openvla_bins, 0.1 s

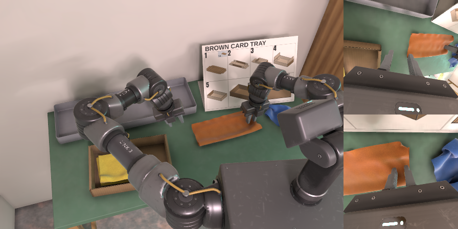R 351 21 1472, 2 60 80, 93 -30 20, 20. L 16 29 1335, 29 46 84, 94 -31 -16, 39. Base. Camera 1203, -2 -61 -79

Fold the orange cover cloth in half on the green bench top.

126 121 127 129 124 120 26 128 128 128 128 128 128 91 128 128 128
